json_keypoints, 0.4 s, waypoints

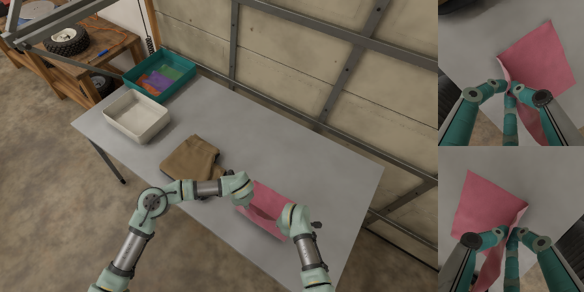R 654 -96 986, 20 0 -98, -98 0 -20, 0, tips 0 -11 148, 4 4 148, -5 5 148. L 647 105 981, 21 0 -98, 98 0 21, 3, tips 0 4 149, 10 -8 148, -10 -7 148. Base. Camera 277 -51 1959, 45 33 -83, 59 -81 0
{"right": {"points": [629.9, -95.5, 1103.5, 664.1, -95.6, 988.0, 644.5, -95.5, 983.9], "thumb": [0.0, -11.3, 148.1], "index": [3.9, 3.6, 148.4], "middle": [-4.6, 4.5, 148.2]}, "left": {"points": [621.3, 104.3, 1098.4, 658.0, 104.5, 983.5, 635.1, 104.5, 978.6], "thumb": [0.0, 4.5, 148.7], "index": [9.9, -7.7, 148.3], "middle": [-9.8, -7.0, 148.3]}, "base": [0.0, 0.0, 0.000]}

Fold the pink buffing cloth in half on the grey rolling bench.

{"right": {"points": [629.7, -95.3, 1103.3, 664.2, -95.6, 987.9, 644.6, -95.5, 983.8], "thumb": [0.0, 1.6, 141.9], "index": [-11.0, -6.3, 138.4], "middle": [9.2, -5.3, 139.2]}, "left": {"points": [621.1, 104.4, 1098.9, 656.5, 104.8, 983.9, 637.0, 104.8, 979.6], "thumb": [0.0, -8.6, 141.9], "index": [-4.1, 2.1, 139.8], "middle": [4.1, 2.5, 139.8]}, "base": [-0.2, 0.0, 0.000]}
